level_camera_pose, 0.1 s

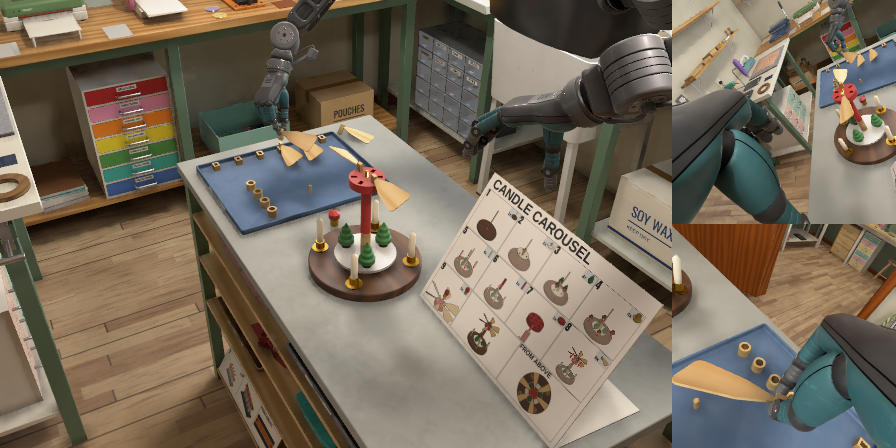R -145 801 1530, 18 98 -13, -58 0 -82, 0, tips 15 36 124, 16 55 126, 7 44 67, -10 41 60. L 249 496 838, -14 98 11, 77 18 -61, 96, tips 15 12 123, 21 -106 124, 4 -106 125, -13 -107 122. Base. Camera 956, 0 58 81, 100 1 0
R464700632518598487442500418000t500500500i500500500m500500500r500500500 L562624460486598511577518439096t500500500i500500500m500500500r500500500 B500500500

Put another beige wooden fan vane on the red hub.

R472694620522597492468499405000t501506498i501494498
